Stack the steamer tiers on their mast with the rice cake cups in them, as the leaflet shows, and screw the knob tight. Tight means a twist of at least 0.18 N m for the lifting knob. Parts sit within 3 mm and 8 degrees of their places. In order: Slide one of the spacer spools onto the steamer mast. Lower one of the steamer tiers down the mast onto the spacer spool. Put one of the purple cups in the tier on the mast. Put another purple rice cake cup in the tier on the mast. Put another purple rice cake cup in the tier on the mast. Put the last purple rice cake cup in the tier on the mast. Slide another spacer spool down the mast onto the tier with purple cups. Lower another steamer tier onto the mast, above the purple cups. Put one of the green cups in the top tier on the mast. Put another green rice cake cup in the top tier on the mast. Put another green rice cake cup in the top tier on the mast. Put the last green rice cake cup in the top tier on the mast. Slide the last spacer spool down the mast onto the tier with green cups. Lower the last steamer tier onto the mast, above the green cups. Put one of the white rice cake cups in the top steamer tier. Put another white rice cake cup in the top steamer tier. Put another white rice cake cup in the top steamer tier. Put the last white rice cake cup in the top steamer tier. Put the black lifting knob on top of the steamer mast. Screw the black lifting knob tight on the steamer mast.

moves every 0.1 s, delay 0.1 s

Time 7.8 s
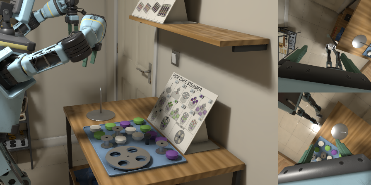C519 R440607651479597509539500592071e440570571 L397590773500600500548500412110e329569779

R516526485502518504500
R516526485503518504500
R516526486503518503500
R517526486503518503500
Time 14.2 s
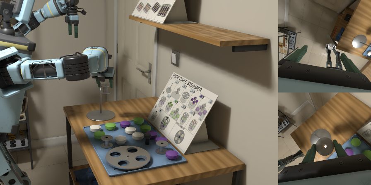C519 R458637669508584554599500485055e442586563 L397589773500600500548500412110e329569779

R487490534
R490498523
R494503514
R497504506
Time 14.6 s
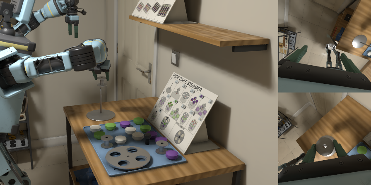C519 R452633684508584553599500485055e445580577 L397590773500600500548500412110e329569779

hold
hold
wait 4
R498505500
R497509500
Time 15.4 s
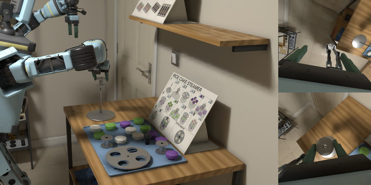C519 R451634685508584554599500486055e445581578 L397589773500600500548500412110e329569779

R498511500
R499511500
R500511500
R500509500
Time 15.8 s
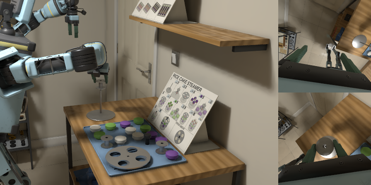C519 R450639685508584554599500486055e446582579 L397589773500600500548500412110e329569779

R500505500
hold
hold
R500509500
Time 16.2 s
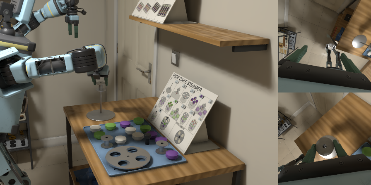C519 R450641685508584554599500486055e446584579 L397589773500600500548500412110e329569779

R500518500
R500526499e502508503
R501530499
R501532500
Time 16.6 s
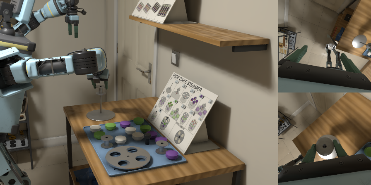C519 R450648685507584554599500486055e447586580 L397589773500600500548500412110e329569779

R501533500
R501532500
R501532499
R501529499e501513505
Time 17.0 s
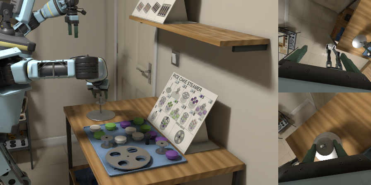C519 R450664685507584554599500486055e448595582 L397589773500600500548500412110e329569779

R501525500e501510505
R501518500
R501514499
hold
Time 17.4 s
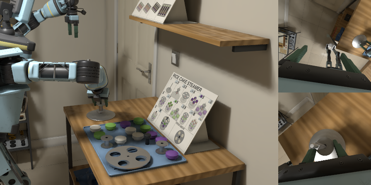C519 R450674685507584554599501486055e449599583 L397590773500600500548500412110e329569779

R501501500
hold
hold
R501500500500501500516
hold
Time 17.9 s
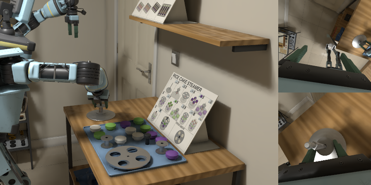C519 R450675685507584554599501486055e449599584 L397589773500600500548500412110e329569779

hold
hold
R499498500
R499490497
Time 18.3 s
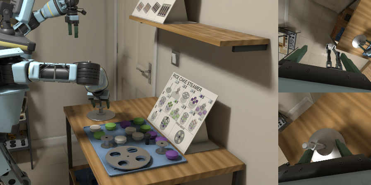C519 R451675685508584554599501485071e449599583 L397589773500600500548500412110e329569779

R500482491499500500481
R504481478498503500500
R508486463496506501500e493487469
R512494452494509501500e490490463
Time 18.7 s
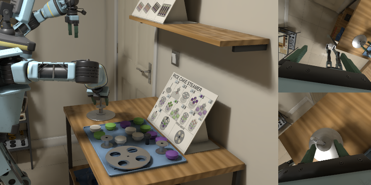C519 R451669680509585553599500483053e448596578 L397589773500600500548500412110e329569779

R515501447493510502500e487496461
R516504445493511502500e485499461
R515505445493511502500e483500461
R515505445493511503500e482502464
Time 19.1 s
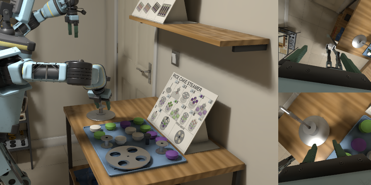C519 R457667658514589543595500469052e442593562 L397589773500600500548500412110e329569779

R515502445493511503500e480502465
R514502444493511503500e478504466
R514501445494511503500e477505468
R515501445494511504500
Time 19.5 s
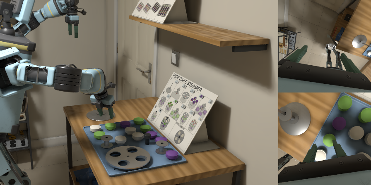C519 R464669634516594531589500454052e433595546 L397590773500600500548500412110e329569779

R514502444493511504500
R515499445493511504500
R514500445494511505500
R514501445494511505500
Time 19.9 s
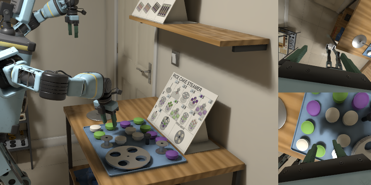C519 R471669607514597519578500438052e421599532 L397589773500600500548500412110e329569779

R513501445494511505500
R513502446494511505500
R513504446495512505500
R513507446495512505500
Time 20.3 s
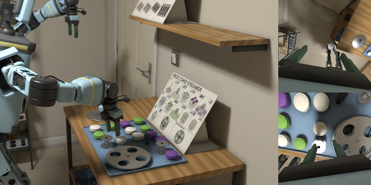C519 R476670586510599510569501427052e416601528 L397589773500600500548500412110e329569779

R512509446495511505500
R511511452496510505500
R510513459496509505500
R507513472497506503500
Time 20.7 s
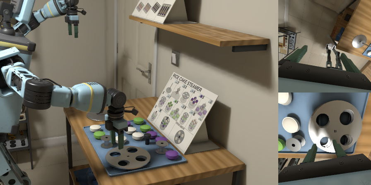C519 R482674561502600502554501416052e413602526 L397589773500600500548500412110e329569779

R504512483498504501500
R502508492
R500503498
R500500500500500500500
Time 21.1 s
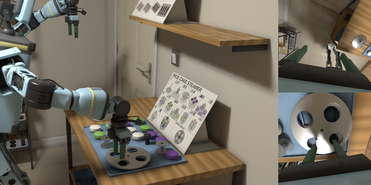C519 R483678554500600500550500413052e414603527 L397589773500600500548500412110e329569779

hold
hold
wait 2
R501505501
R502510502
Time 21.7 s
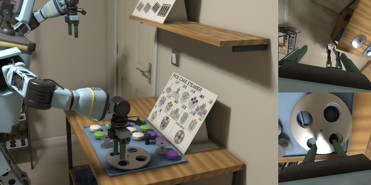C519 R483679554500600500550500413052e414603527 L397589773500600500548500412110e329569779

R502511501
R501509500
hold
hold
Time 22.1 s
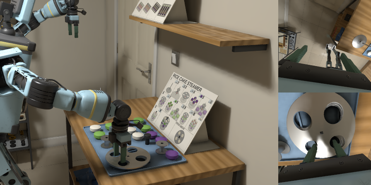C519 R484683555500600500550500413052e416603528 L397589773500600500548500412110e329569779

R500500500500500500478
hold
hold
hold
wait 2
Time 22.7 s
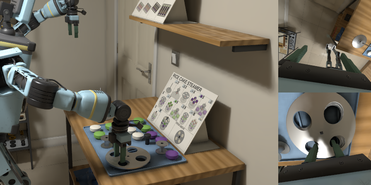C519 R484683555500600500550500413038e416603528 L397589773500600500548500412110e329569779

hold
hold
R500492500500500500493
R500483500
R500475501
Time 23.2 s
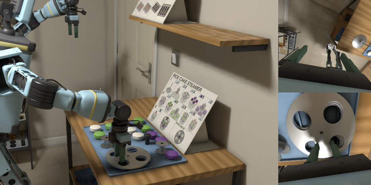C519 R484682555500600499550500413037e416603528 L397590773500600500548500412110e329569779

R500472500
R500475500
R500482500
R500491500
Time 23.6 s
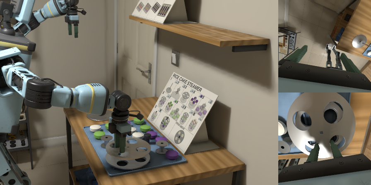C519 R484671555500600500549500413037e414602526 L397589773500600500548500412110e329569779

hold
hold
R498493507
R495487515501499499500
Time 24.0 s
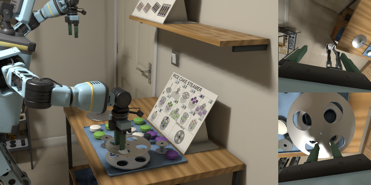C519 R484669555499600499549500413037e413602526 L397589773500600500548500412110e329569779

R491484527
R487485537500499500500
R485485546500498500500
R484486549500497500500
